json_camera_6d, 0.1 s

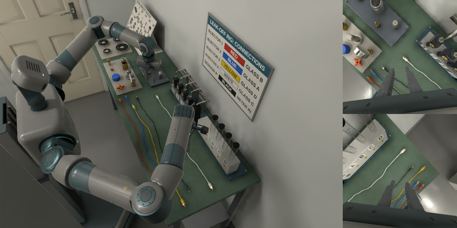R 61 180 1080, 6 70 72, -47 65 -60, 34. L -125 -206 1445, -1 58 81, 97 19 -13, 34. Base. Camera 1129, -1 -65 -76
{"right": {"position": [0.061, 0.180, 1.080], "rotation": [0.881, 0.304, -0.363, -0.470, 0.651, -0.595], "gripper": 0.034}, "left": {"position": [-0.125, -0.206, 1.445], "rotation": [0.234, -0.789, 0.568, 0.972, 0.193, -0.131], "gripper": 0.034}, "base": [0.000, 0.000, 0.000]}

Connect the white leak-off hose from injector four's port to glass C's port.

{"right": {"position": [0.110, 0.232, 1.101], "rotation": [0.762, 0.416, -0.496, -0.644, 0.570, -0.510], "gripper": 0.029}, "left": {"position": [-0.108, -0.174, 1.478], "rotation": [0.027, -0.823, 0.568, 0.999, 0.032, -0.001], "gripper": 0.029}, "base": [0.000, 0.000, 0.000]}
